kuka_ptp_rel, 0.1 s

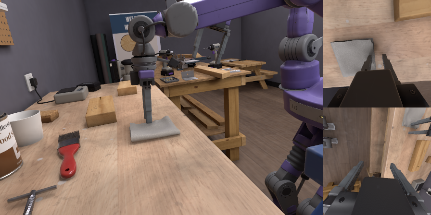R joints -16 -10 98 -9 63 -71, 410 -78 1031, 36 -1 -93, 93 -1 36, 80. L joints -10 49 91 -2 79 10, 656 61 900, 7 0 -100, -1 -100 0, 30. Torso joints 291. Camera 713 664 1107, -16 -94 -29, -97 20 -11

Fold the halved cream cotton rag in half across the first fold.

R: PTP_REL {A1 -0.04, A2 -0.01, A3 -0.01, A4 -0.03, A5 0.00, A6 0.05}
L: PTP_REL {A1 0.58, A2 -2.99, A3 1.02, A4 -0.03, A5 -0.90, A6 -0.57}
L: GRIP(64.2)
